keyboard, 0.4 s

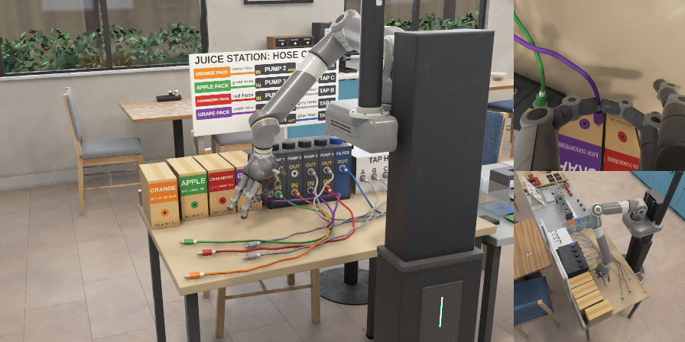R -4 636 1774, -7 98 21, -75 9 -66, 2, tips 0 -15 156, 30 94 176, 0 10 159, -30 103 174. Base. Camera 1508, -1 29 96, 100 2 0

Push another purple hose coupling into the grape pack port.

> a7 f16 w18 i1 e7 x2
